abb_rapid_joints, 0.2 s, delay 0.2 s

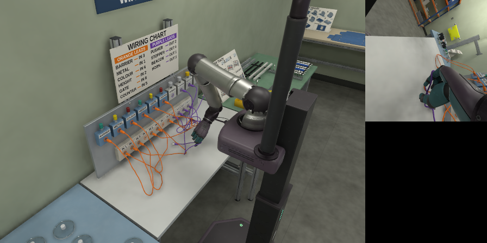R joints 12 82 -28 96 -97 -75 -35, 399 -88 49, 36 20 -91, -31 95 9, 10, tips 15 29 124, 15 65 126, 6 43 74, -10 40 66, -21 39 59. Torso joints 932. Base. Camera -252 930 1055, 49 -66 -58, -81 -59 0
MoveAbsJ [12.3,82.1,-27.7,96.0,-97.0,-75.1,-34.5], vmax, fine, tool0;
g_MoveTo 10.1;
Set_thumb [15.0,28.9,124.4];
Set_index [15.4,64.7,125.5];
Set_middle [6.0,43.2,73.8];
Set_ring [-9.9,40.1,65.8];
Set_little [-21.2,38.7,59.2];
Set_torso [931.7];
Set_base [0.0,0.0,0.0];

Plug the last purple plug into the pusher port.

MoveAbsJ [11.7,82.0,-27.8,97.0,-96.0,-73.9,-32.7], vmax, fine, tool0;
g_MoveTo 10.0;
Set_thumb [14.9,28.6,124.5];
Set_index [15.2,64.5,125.5];
Set_middle [5.9,43.3,73.7];
Set_little [-21.0,38.8,59.3];
Set_base [0.2,0.0,0.0];
